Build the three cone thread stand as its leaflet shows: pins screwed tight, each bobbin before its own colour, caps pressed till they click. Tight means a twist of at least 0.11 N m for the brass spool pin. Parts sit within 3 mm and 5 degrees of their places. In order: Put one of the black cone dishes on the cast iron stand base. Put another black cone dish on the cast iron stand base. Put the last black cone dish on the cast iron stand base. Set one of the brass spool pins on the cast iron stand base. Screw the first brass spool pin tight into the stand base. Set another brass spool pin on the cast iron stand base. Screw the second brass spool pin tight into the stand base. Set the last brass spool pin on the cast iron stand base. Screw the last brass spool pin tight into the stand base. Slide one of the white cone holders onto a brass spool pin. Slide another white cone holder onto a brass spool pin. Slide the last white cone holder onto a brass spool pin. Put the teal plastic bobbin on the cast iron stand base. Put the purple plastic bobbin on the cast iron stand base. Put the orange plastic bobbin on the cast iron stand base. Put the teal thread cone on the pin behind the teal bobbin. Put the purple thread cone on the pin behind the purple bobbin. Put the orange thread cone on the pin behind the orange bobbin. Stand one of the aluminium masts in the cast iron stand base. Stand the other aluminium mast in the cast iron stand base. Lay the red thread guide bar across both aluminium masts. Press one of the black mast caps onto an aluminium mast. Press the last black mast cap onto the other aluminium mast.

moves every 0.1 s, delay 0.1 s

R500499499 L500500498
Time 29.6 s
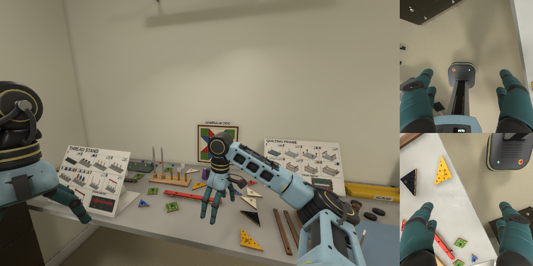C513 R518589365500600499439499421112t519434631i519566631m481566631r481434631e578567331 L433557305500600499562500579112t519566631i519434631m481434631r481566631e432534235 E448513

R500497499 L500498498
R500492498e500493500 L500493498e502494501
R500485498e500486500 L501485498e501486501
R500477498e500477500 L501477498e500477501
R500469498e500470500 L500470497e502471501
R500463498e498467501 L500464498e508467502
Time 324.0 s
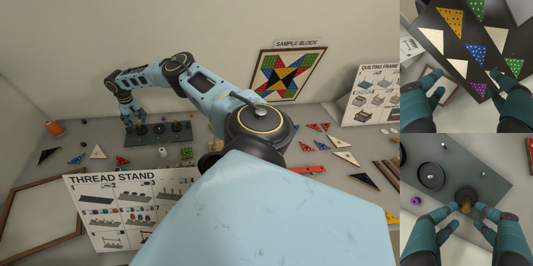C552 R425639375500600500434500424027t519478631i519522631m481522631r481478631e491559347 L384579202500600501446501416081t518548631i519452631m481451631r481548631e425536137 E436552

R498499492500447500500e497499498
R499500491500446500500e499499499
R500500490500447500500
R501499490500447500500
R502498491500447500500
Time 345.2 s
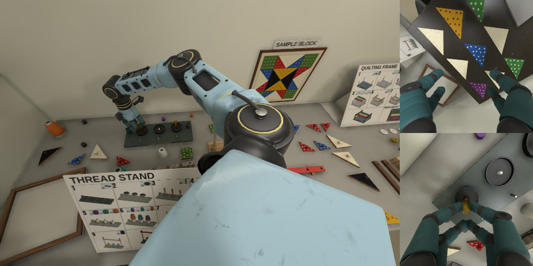C552 R427640369501600500584500446007t519488630i519512630m481505630r481496630e496558349 L384579202500600501446501416081t518548631i519452631m481451631r481548631e424536137 E436552

R498499501500520500500i500465476r500535472
R497499501500524500500
R497499502500525500500t500518491i500472483m500471480r500529479
R497499502500526500500r500530479
R498499503500526500500t499520489i500468480m500467476r500533476
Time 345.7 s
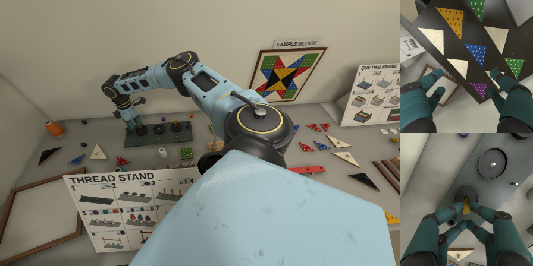C552 R425640370501600500565499424007t519489629i519512630m481505630r481495630e494559348 L384579202500600501446501416081t518548631i519452631m481451631r481548631e424536137 E436552

R498499503500526500500t499522487i500465476m500465472r500535472
R498499503500526500500
R498499503500526501500e493499497
R498499503501526501500t500522488m500465473
R498499503501526501500
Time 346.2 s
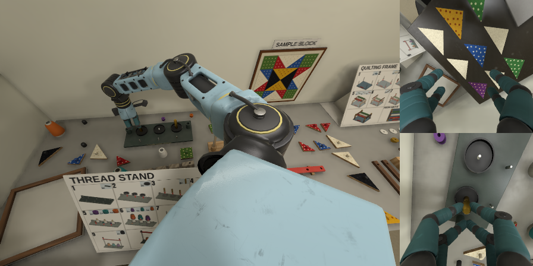C552 R425640371501600499534499406007t518489629i519512630m481505630r481496630e492559347 L384580202500600501446501416081t518548631i519452631m481451631r481548631e424536137 E436552

R499499503501526500500
R499499503500526500500
R499500503500526500500
R500500503500526500500
R500499503500526500500
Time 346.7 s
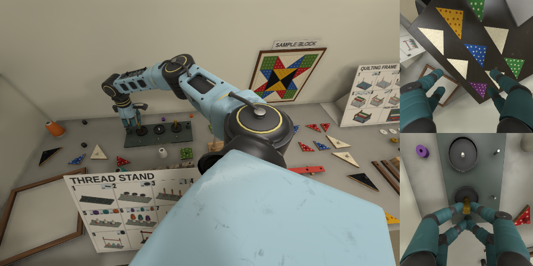C552 R424641372501600499500499400007t518489629i519512630m481505630r481496630e491560347 L384580202500600501446501416081t518548631i519452631m481451631r481548631e424536137 E436552

R500499503500526500500
R500499503500526501500
R501499503501526501500
R501499503501526501500
R502499503500526500500e497498498
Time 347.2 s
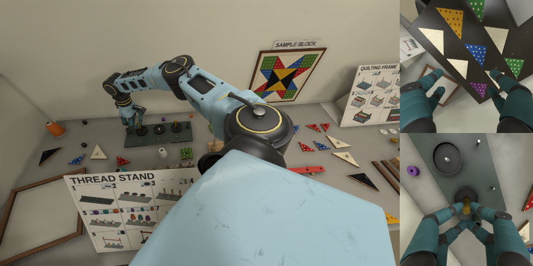C552 R424641373500600499466499406007t518489629i519512630m481505630r481496630e491560347 L384580202500600501446501416081t518548631i519452631m481451631r481548631e424536137 E436552

R502499503500526500500
R502499504500526500500
R501499504500526500500
R501499503500525500500
R501499503500523500500
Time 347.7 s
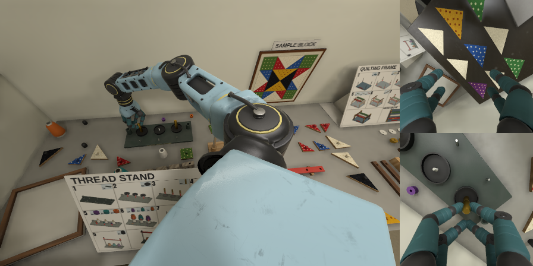C552 R425641375500600499436499423007t519489629i519512630m481505630r481496630e491561347 L384580202500600501446501416081t518548631i519452631m481451631r481548631e424536137 E436552

R501499503501519500500
R501499502501514500500
R500499502501509500500
hold
hold
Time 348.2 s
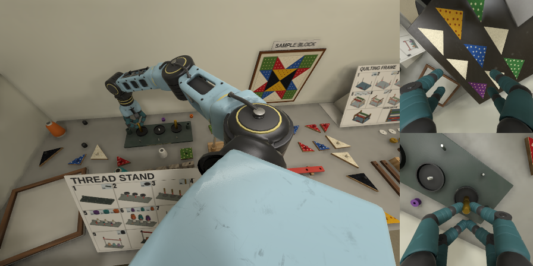C552 R425641376500600500423500437007t519489629i519512630m481505630r481496630e491561347 L384580202500600501446501416081t518548631i519452631m481451631r481548631e424536138 E436552

hold
hold
R500499501500503501500
R501499502500508501500
R502499502500514500500
R502499503500519500500
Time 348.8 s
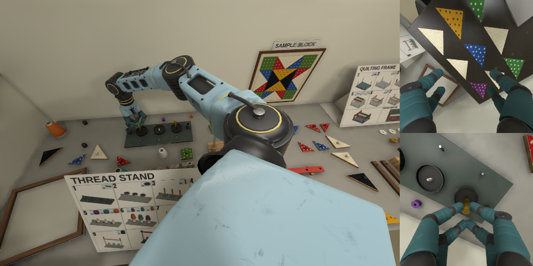C552 R425641376499600499420499441007t519489629i519512630m481505630r481496630e492561347 L384580202500600501446501416081t518548631i519452631m481451631r481548631e424536138 E436552

R503499503500522500500
R503500503500523500500
R504500502500524500500e501496501
R504499502500524500500
R504499502500525500500
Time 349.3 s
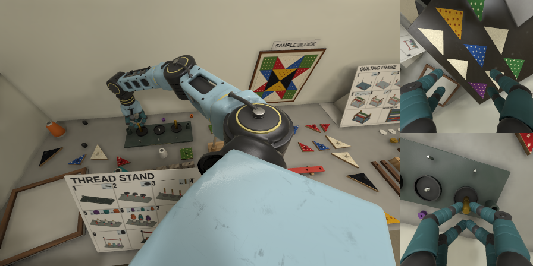C552 R426641377500600499406499466007t519489629i519512630m481505630r481496630e492560348 L384580202500600501446501416081t518548631i519452631m481451631r481548631e424536138 E436552

R504499502500525500500
R504499502501525500500
R504499502501524501500
R504499501501523501500
R504499501500521500500
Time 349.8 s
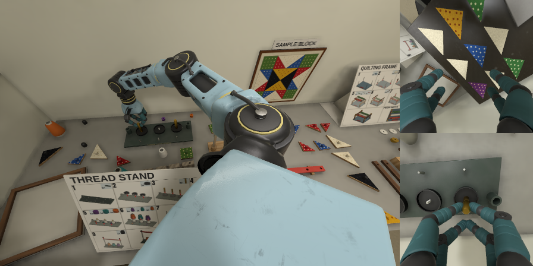C552 R427640377499600500400499498007t519489629i519511630m481505630r481496630e494558349 L384580202500600501446501416081t518548631i519452631m481451631r481548631e424536138 E436552

R503499501500518500500
R503499501500514500500
hold
hold
R501499502500502500500
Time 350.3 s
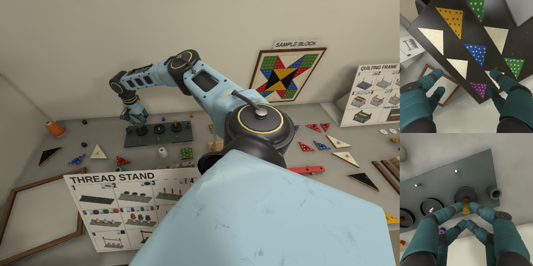C552 R428640377499600500402499518007t519489629i519511630m481505630r481496630e495558350 L384580202500600501446501416081t518548631i519452631m481451631r481548631e424536138 E436552

hold
hold
hold
R502499501500504500500
R502499501500508500500
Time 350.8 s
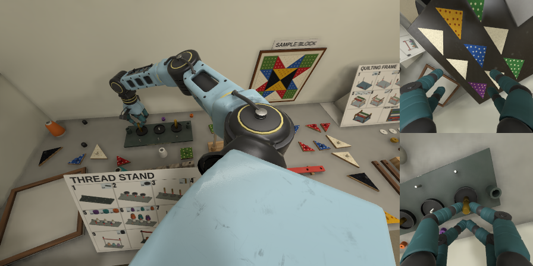C552 R428640377499600500402499520007t519489629i519511630m481505630r481496630e495558350 L384580202500600501446501416081t518548631i519452631m481451631r481548631e424536138 E436552

R503499501500514500500
R504499501500518500500
R504499500501522500500
R505499500501524500500e502496501
R505499500500524500500e502496501
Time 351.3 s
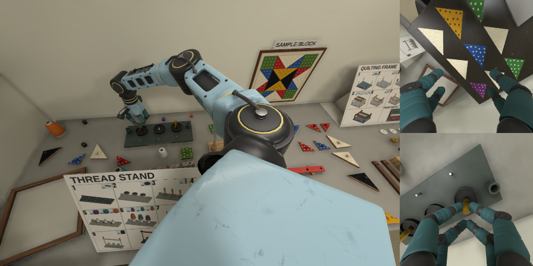C552 R429640377499600500409499542007t518489629i519511630m481505630r481496630e497558350 L384580202500600501446501416081t518548631i519452631m481451631r481548631e424536138 E436552

R505499500500524501500e502496502
R505499500500525501500
R504499500500525500500
R504499499500525500500i499465476
R504499499500524500500i499466476
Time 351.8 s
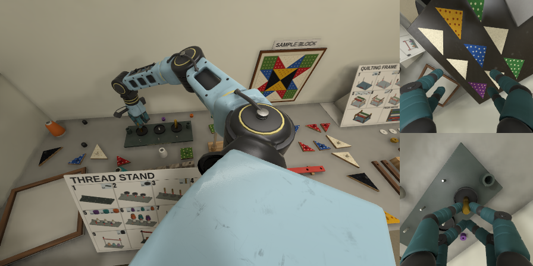C552 R430641376499600500427499569007t518488629i519511630m481505630r481496630e498557351 L384580202500600501446501416081t518548631i519452631m481451631r481548631e424536138 E436552

R504499499500523500500i499466476
R504500499500521500500i499466476
R504500499500518500500i499466476
R503500499500514500500i499466476
R503499500i499466476
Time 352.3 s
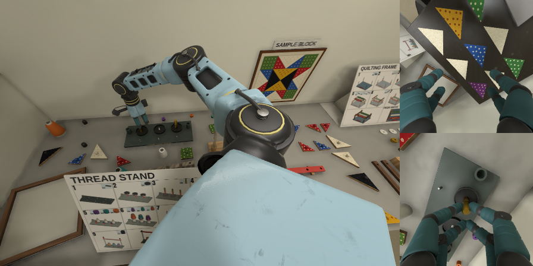C552 R431641376499600500448499585007t518489629i519511630m481505630r481496630e499556351 L384580202500600501446501416081t518548631i519452631m481451631r481548631e425536138 E436552

Ri499466476
Ri499466476
Ri498466476
Ri498466476
Ri498466476
R502500501500501500500i498466476
R503500501500504500500i498466476
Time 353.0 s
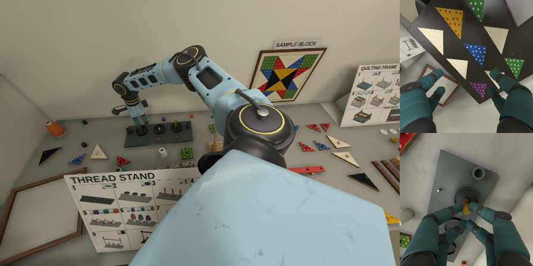C552 R432641375499600500451499587007t518489629i519511630m481505630r481496630e499556351 L385580202500600501446501416081t518548631i519452631m481451631r481548631e425536137 E436552

R503500500500508500500i498466476
R504500500501514500500i498466476
R504499499501519500500i498465476e500495500
R504499498500522500500i498466476
R503499498500524500500i498466476
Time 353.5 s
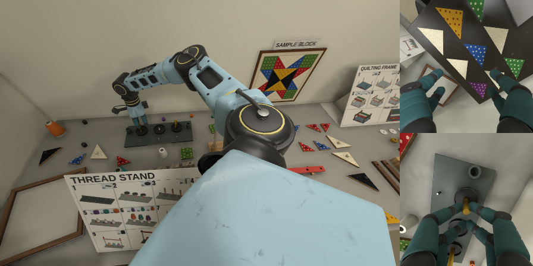C552 R432641375499600501467499594007t518489629i519511630m481505630r481496630e500556352 L384580202500600501446501416081t518548631i519452631m481451631r481548631e425536137 E436552

R503500498500524500500i498466476
R503500498500525500500t501522488i498466476
R503499497500525500500i498466476
R503499497500525500500i498466476
R502499497500524500500t500522488i498466476
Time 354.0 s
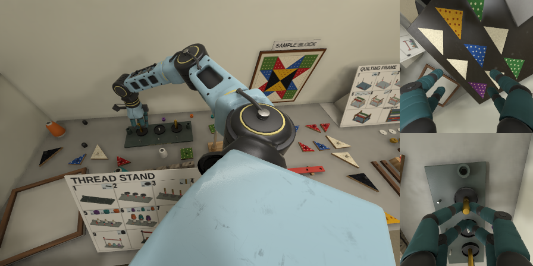C552 R432641374500600501499499600006t519489629i519511630m481505630r481496630e500555352 L384580202500600501446501416081t518548631i519452631m481451631r481548631e425536137 E436552

R502499497500524500500i498466476
R502499497500523500500i498466476
R502500497500521500500i498466476
R502500497500518500500i498466476
R502500497500514500500i498466476
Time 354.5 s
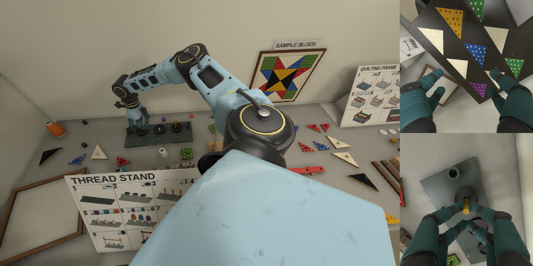C552 R433641372500600501528499596006t519489629i519511630m481505630r481496630e501555352 L385580202500600501446501416081t518548631i519452631m481451631r481548631e425536137 E436552

R502500498500509500500i498466476
Ri498465476
Ri498465476
Ri498465476
Ri498465475
Ri498465475
